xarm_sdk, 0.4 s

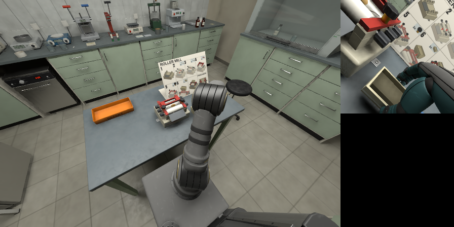R 393 -323 57, 0 0 -100, 100 -1 0, 48, tips 13 9 104, 17 70 106, 3 70 105. Base. Head -29 50. Camera 7 120 642, 56 -32 -76, -49 -87 0
arm.set_servo_cartesian([392.9, -323.0, 57.2, 180.0, -0.1, 89.5])
arm.set_gripper_position(511)
arm.move_thumb(12.8, 9.2, 104.3)
arm.move_index(17.4, 70.2, 105.6)
arm.move_middle(3.1, 70.3, 105.4)
base.move(0.0, 0.0, 0.0)
head.move(-29.3, 49.8)

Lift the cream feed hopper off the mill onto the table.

arm.set_servo_cartesian([393.0, -322.8, 50.8, 179.9, 0.1, 89.5])
arm.set_gripper_position(354)
arm.move_thumb(13.7, 31.0, 100.5)
arm.move_index(17.3, 58.0, 104.5)
arm.move_middle(3.3, 60.0, 103.5)
head.move(-29.2, 49.7)
